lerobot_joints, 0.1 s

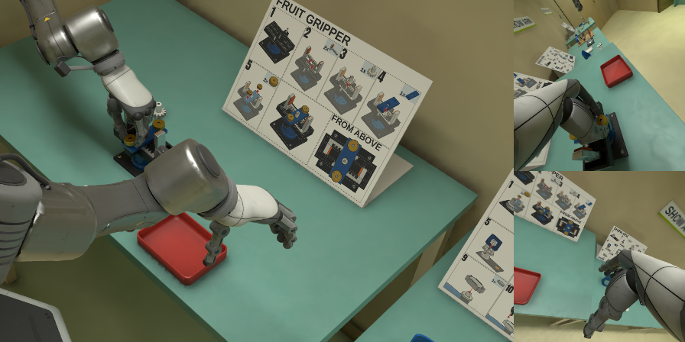R joints -4 111 -31 134 32 -31 80, 471 -457 257, 0 0 -100, 100 0 0, 104, tips 9 -10 133, 25 112 135, 7 113 135, -11 113 131. L joints 45 41 -80 126 28 -58 39, 448 -7 99, -1 0 -100, -48 88 1, 10, tips 16 -32 134, 17 -68 135, 7 -48 68, -11 -47 60. Torso joints 825. Base. Camera 93 -1075 1132, 38 60 -70, 89 -45 9
{"right_j1.pos": -3.8, "right_j2.pos": 111.3, "right_j3.pos": -30.6, "right_j4.pos": 134.3, "right_j5.pos": 32.3, "right_j6.pos": -30.9, "right_j7.pos": 79.9, "right_grip.pos": 100, "right_thumb_x.pos": 8.8, "right_thumb_y.pos": -9.9, "right_thumb_z.pos": 133.1, "right_index_x.pos": 24.9, "right_index_y.pos": 112.3, "right_index_z.pos": 134.9, "right_middle_x.pos": 6.5, "right_middle_y.pos": 112.7, "right_middle_z.pos": 135.3, "right_ring_x.pos": -11.4, "right_ring_y.pos": 113.1, "right_ring_z.pos": 131.3, "left_j1.pos": 44.6, "left_j2.pos": 40.6, "left_j3.pos": -79.6, "left_j4.pos": 126.3, "left_j5.pos": 27.9, "left_j6.pos": -57.6, "left_j7.pos": 38.6, "left_grip.pos": 9, "left_thumb_x.pos": 15.6, "left_thumb_y.pos": -32.3, "left_thumb_z.pos": 134.0, "left_index_x.pos": 16.6, "left_index_y.pos": -68.2, "left_index_z.pos": 135.5, "left_middle_x.pos": 7.1, "left_middle_y.pos": -48.4, "left_middle_z.pos": 67.9, "left_ring_x.pos": -11.2, "left_ring_y.pos": -46.6, "left_ring_z.pos": 60.3, "t1.pos": 825.2, "forward.pos": 0.0, "left.pos": 0.0, "turn_left.pos": 0.0}

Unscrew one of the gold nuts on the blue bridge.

{"right_j1.pos": -3.8, "right_j2.pos": 111.1, "right_j3.pos": -30.5, "right_j4.pos": 134.2, "right_j5.pos": 32.5, "right_j6.pos": -31.1, "right_j7.pos": 79.6, "right_grip.pos": 100, "right_thumb_x.pos": 8.8, "right_thumb_y.pos": -9.9, "right_thumb_z.pos": 133.1, "right_index_x.pos": 24.9, "right_index_y.pos": 112.2, "right_index_z.pos": 134.9, "right_middle_x.pos": 6.5, "right_middle_y.pos": 112.7, "right_middle_z.pos": 135.4, "right_ring_x.pos": -11.4, "right_ring_y.pos": 113.0, "right_ring_z.pos": 131.4, "left_j1.pos": 35.7, "left_j2.pos": 33.4, "left_j3.pos": -75.5, "left_j4.pos": 127.1, "left_j5.pos": 11.0, "left_j6.pos": -76.8, "left_j7.pos": 58.3, "left_grip.pos": 0, "left_thumb_x.pos": 17.6, "left_thumb_y.pos": -47.8, "left_thumb_z.pos": 129.6, "left_index_x.pos": 19.2, "left_index_y.pos": -51.9, "left_index_z.pos": 130.3, "left_middle_x.pos": 7.1, "left_middle_y.pos": -48.0, "left_middle_z.pos": 68.3, "left_ring_x.pos": -11.2, "left_ring_y.pos": -45.9, "left_ring_z.pos": 60.7, "t1.pos": 825.3, "forward.pos": -0.1, "left.pos": 0.0, "turn_left.pos": 0.0}
